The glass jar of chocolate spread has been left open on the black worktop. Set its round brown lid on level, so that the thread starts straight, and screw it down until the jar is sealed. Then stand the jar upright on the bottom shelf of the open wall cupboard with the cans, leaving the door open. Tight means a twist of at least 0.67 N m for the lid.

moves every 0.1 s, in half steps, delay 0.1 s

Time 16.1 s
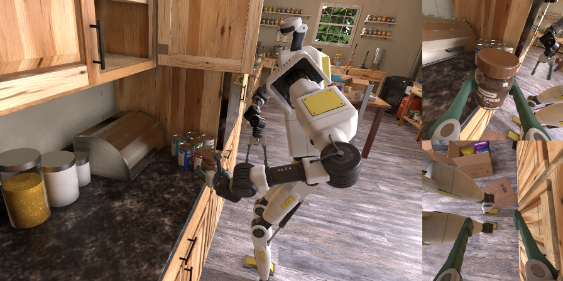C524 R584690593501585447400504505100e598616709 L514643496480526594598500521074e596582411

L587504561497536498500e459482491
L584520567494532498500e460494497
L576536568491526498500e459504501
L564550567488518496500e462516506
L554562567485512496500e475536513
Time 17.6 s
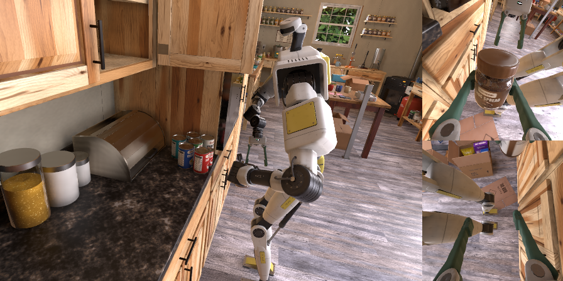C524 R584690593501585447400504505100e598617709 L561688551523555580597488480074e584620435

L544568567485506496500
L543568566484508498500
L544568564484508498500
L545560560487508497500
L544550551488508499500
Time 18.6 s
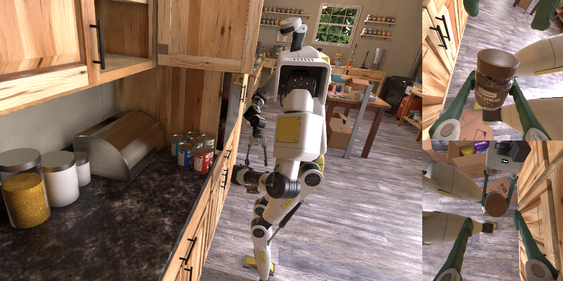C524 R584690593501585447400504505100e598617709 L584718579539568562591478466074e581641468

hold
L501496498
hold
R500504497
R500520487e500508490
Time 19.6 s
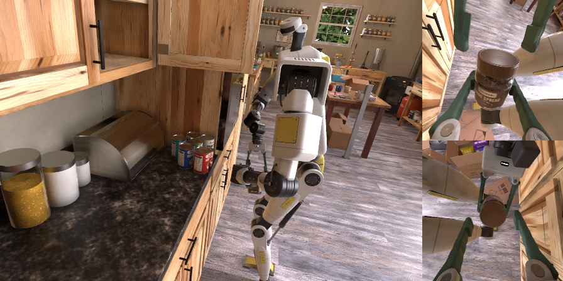C524 R584700587501585447400505505100e598623702 L586718580541568561591477465074e581641469

R500514493e505508494
Re503502500
R500500500
hold
hold
R498500496
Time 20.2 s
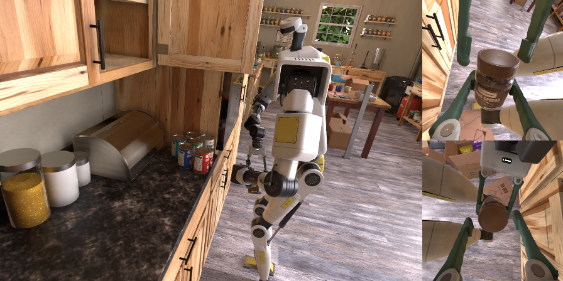C524 R584703585501585447400504505100e599624701 L586718580541568561591477465074e581641469

R496500495499500502463
hold
hold
hold
hold
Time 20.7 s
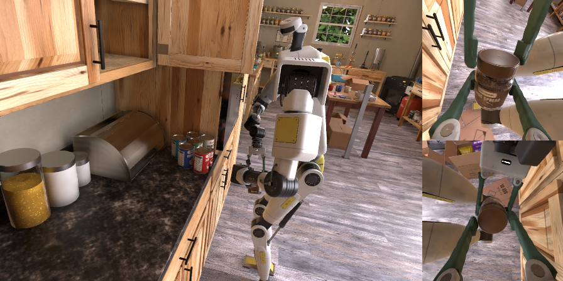C524 R583703585500585447400504505072e599624701 L586718580541568560591477465074e581641469

hold
hold
hold
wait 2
R500500500500536477500
R501500498500572454500
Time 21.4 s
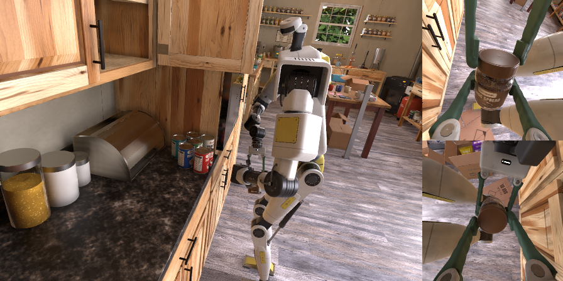C524 R583703585500585447401506509071e600624701 L586718580541568560591477465074e581641469

R500500500500584447500
R500500500500584447500
R500500500500584447500
R500500500500584447500
R500500500500584447500
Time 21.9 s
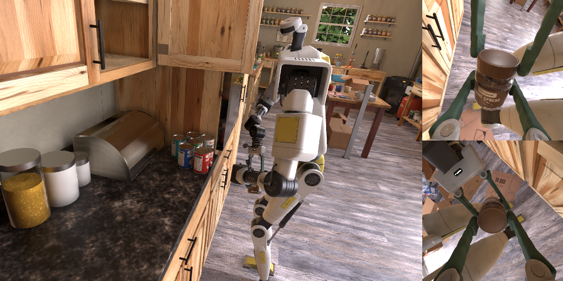C524 R584703585500584446449546572071e607628699 L586718580541568560591477465074e581641469

R500500500501584446500
R500500500501584446500
R500502500500584447500
R499502502500584447500e522510491
R499500502503584447500
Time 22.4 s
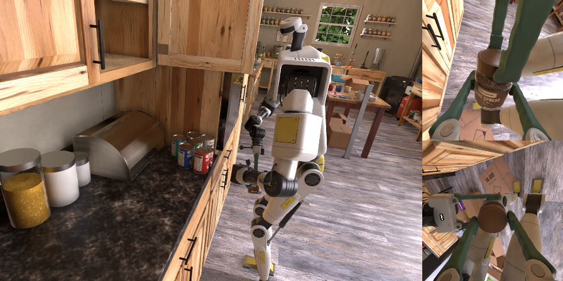C524 R584703584501584446540549577071e614631696 L586718580541569560591477465074e581641469

R499500502503584447500
R499502502501586446500
R500502503501586446500
R500502503503584447500
R502502501502584448500
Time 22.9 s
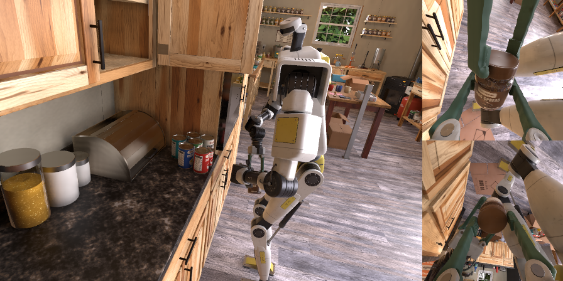C524 R583703584501584446598511518071e621634692 L586718580541569560591477465074e581641469

R500502500500584447500
R500502503501584446500
R500502503501584446500
R502502501501584446500
R502502501501584446500
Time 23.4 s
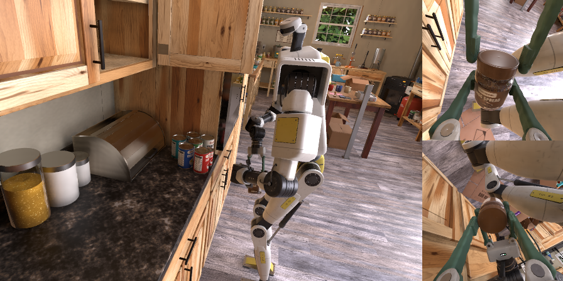C524 R583703584500584446575464444071e628637687 L586718580541569560591477464074e581641469

R502502501500584447500
R502502501502582448500
R502500501502564458500
R499500502502544471500e506502492
R499502502501526483500
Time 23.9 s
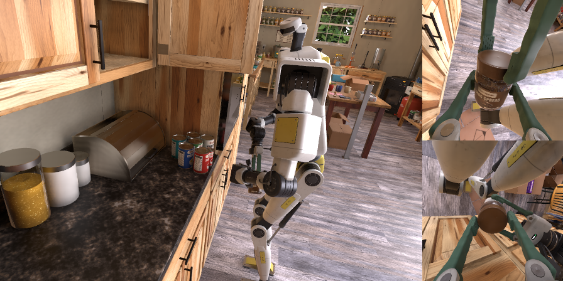C524 R584703584501584446505446416071e632638682 L586718580544568559589476462074e579641470

hold
hold
hold
R502500501501508496528
hold
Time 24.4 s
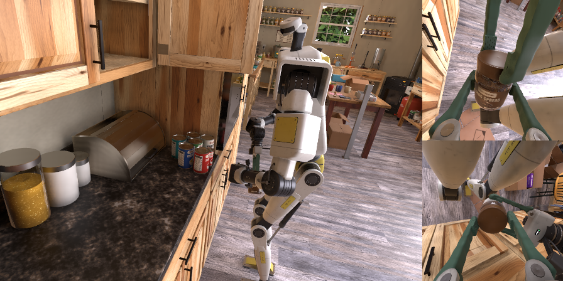C524 R583703584501584446498446416071e633638682 L586718580544568559589475462074e579641470

hold
hold
hold
hold
R499500502
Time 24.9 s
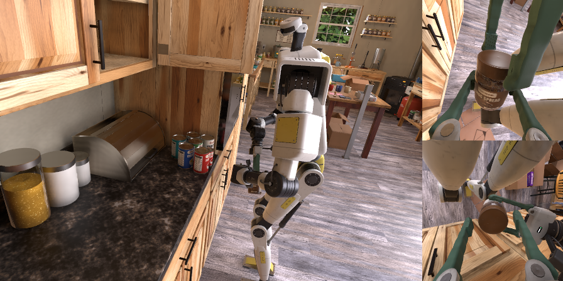C524 R584703584500584446495446416099e633638682 L586718580541568561591477465074e581641468

R498488509
R500470520
R503458535 L496486489506496502500
R508454549 L489472474513490503500e511478443
R515464557 L486460459520484503500e519462413
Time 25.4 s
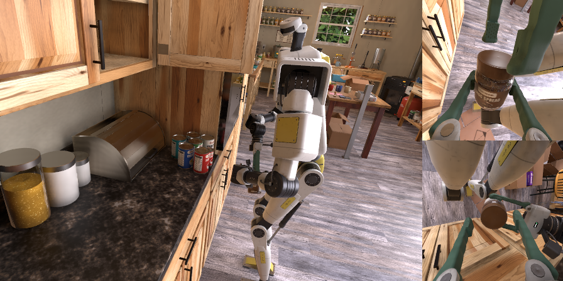C524 R584697590500584446494446416099e632635689 L585716578539567563592479466074e582639463

R519482560 L483450449526480505500e514446397
R519494550 L475436443530478508500e500430389
R513498535 L471426440529480505500e488424395
R508500519 L461418442525488504500e483428414
L456414446520496503500e478434433
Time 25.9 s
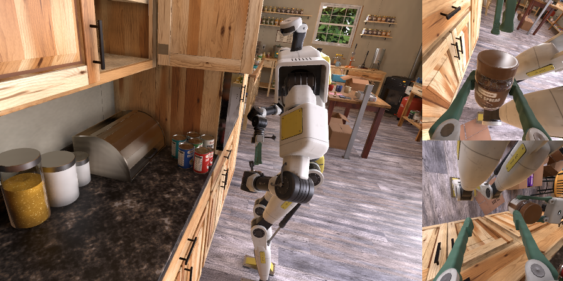C524 R588693603500584446495447416100e637628699 L579700564523551583597490479074e582621436

R499500502 L450410454514502501500e469438446
L452412458511506499500e461442455
R500500500 L450412459510508500500e458442460
L448410460510508500500
L449410461510508500500
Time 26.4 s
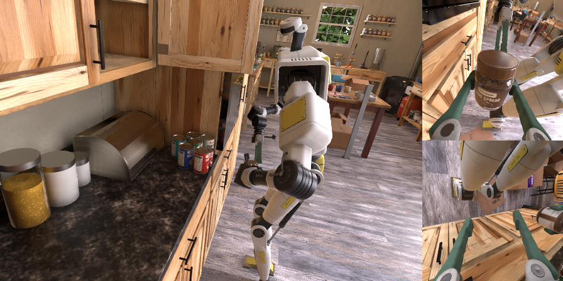C524 R588693604500584446495446416099e637628699 L565676551526541588597493475074e572604423

L450412459510508500500
L450412459510508500500
L448412460510508500500
L448412460509508502500
L449412461507508500500
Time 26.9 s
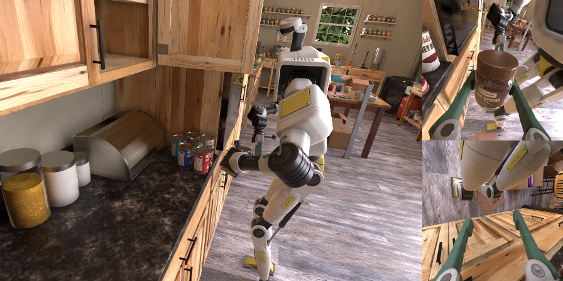C524 R588693603500584446495446416099e637628699 L551652540532533589594497467074e564586416

L445412463508506499500
L440414467508502499500
L435416473507498500500
L429418478506494502500
L424422484504490501500
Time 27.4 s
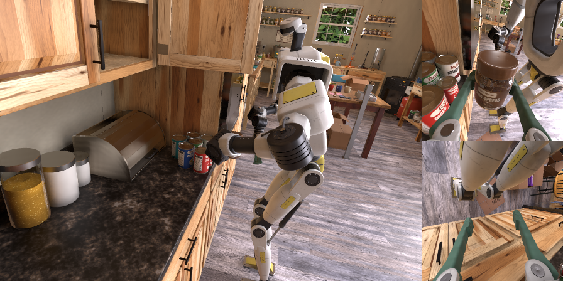C524 R588693603500584446495446416099e637628699 L535629531534528590594499465074e560570412

L419426491503486500500
L414430497503482500500
L410432502502478501500
L409434503502476501500
L409434503502476501500
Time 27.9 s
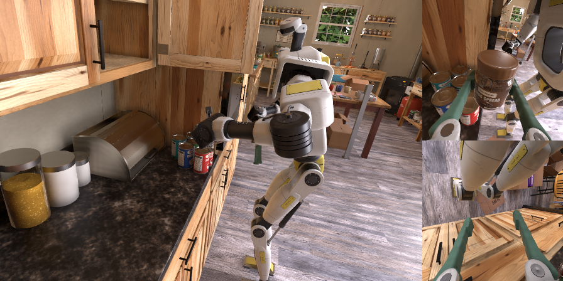C524 R588693603500584446495446416099e637628699 L511610529519526595598500480074e559563411

L408434502500476500500
L408432502500474500500
L412430500502474501500
L413426499500474503500
L420422496499472502500
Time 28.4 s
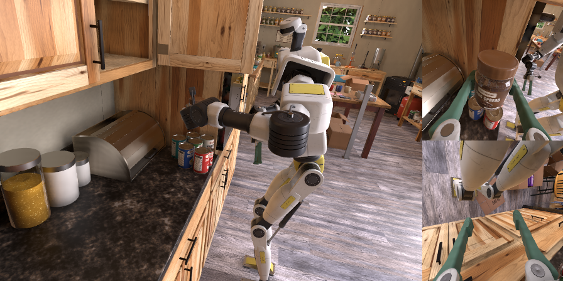C524 R588693603500584446495446416099e637628699 L487591529498526597600500503074e556565412

L425416496500470500500
L433410492502466501500
L441406488502464501500
L449402484499464502500
L455398483499464502500
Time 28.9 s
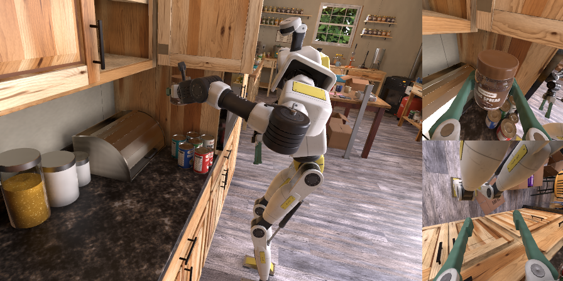C524 R588693603500584446495446416099e637628699 L468568527469526591595499532074e555560412

L465408483500466500500
L474422485502472501500
L477430487502476501500
L477434487500476500500
L474438488499478502500
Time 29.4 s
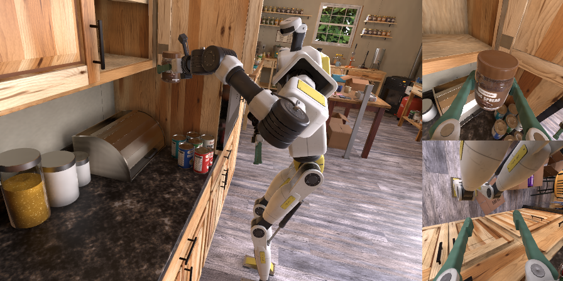C524 R588693603500584446495446416099e637628699 L459546523445526579582499557074e549559414

L472442491499478502500e440514532
L466446494500476500500e426518544
L451452498500474500500e415508555
L436456504500472500500
L420468512500472500500
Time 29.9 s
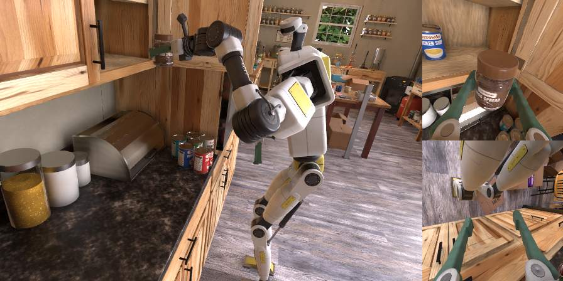C524 R588693603500584446495447416099e637628699 L449532521428526565567500574074e529561427

L405478518502472501500e428480564
L397492522500474500500e436488564
L400496522499480502500
L407500522499488502500
L413508524502494501500
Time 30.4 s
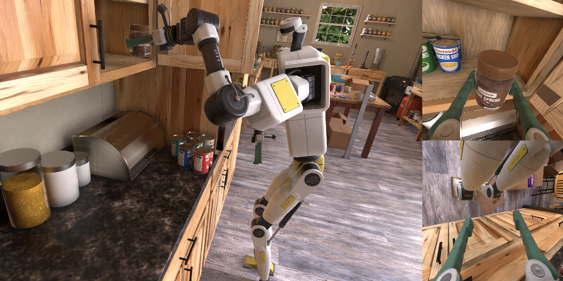C524 R588693604500584446495446416099e637628699 L422528526416526548549500587074e512557444

L426510521
L438514518
L461522511
L486532505
L498532499
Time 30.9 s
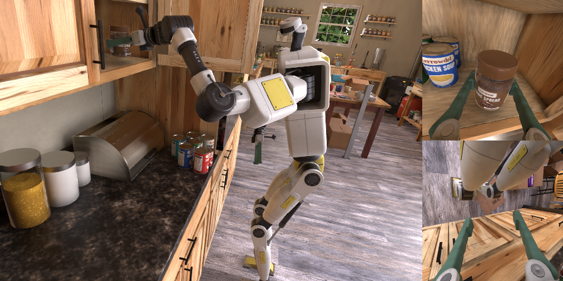C524 R588693604500584446495446416099e637628699 L406533531415526546548500588074e508561451

L501522498
L503512500
hold
hold
hold
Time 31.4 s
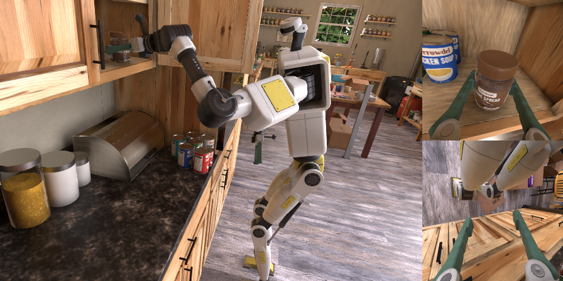C524 R588693604500584446495446416099e637628699 L406537530415525546548500588074e509563450

L502506501498500499528
hold
hold
hold
hold
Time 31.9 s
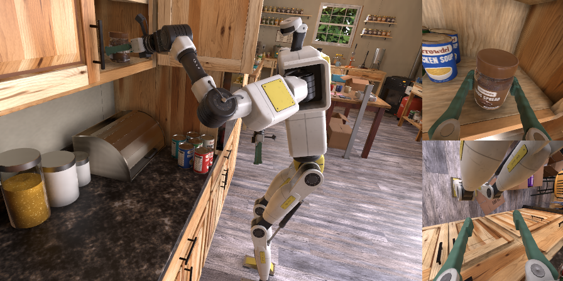C524 R588693603500584446495446416099e637628699 L406537531415526546548500588097e509563450

hold
hold
L513494493
L535486481
L557480468
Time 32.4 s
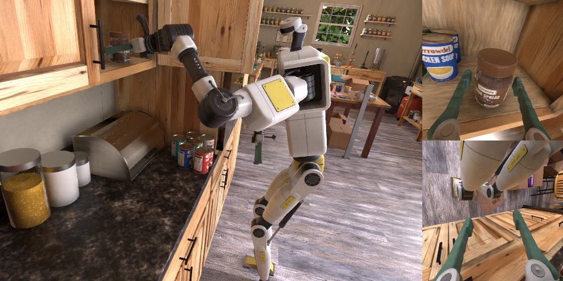C524 R588693604500584446495446416099e637628699 L410536529415526546548500588102e510563447

L573476458
L584480453
L587486453
L583494455
L578498457
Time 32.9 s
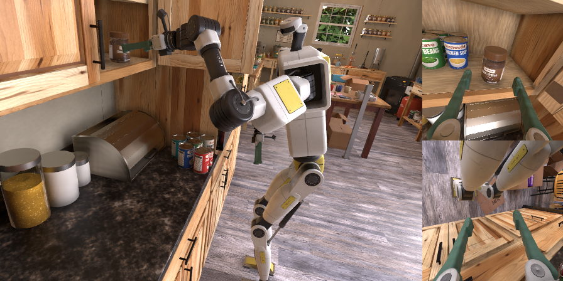C524 R588693604500584446495446416099e637628699 L431531517415525546547500588102e522559433

L565500464
L547500475
L524500485
hold
L499502502
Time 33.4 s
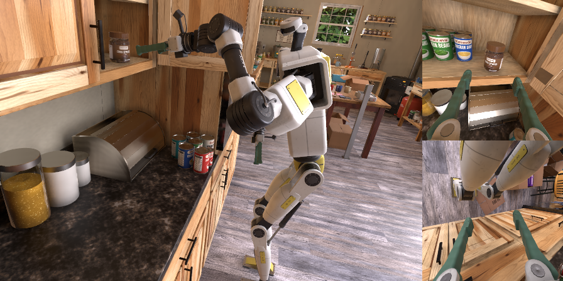C524 R588693603500584446495446416099e637628699 L442531511415526546548500588102e532557425

hold
hold
hold
L500500500
L500500500
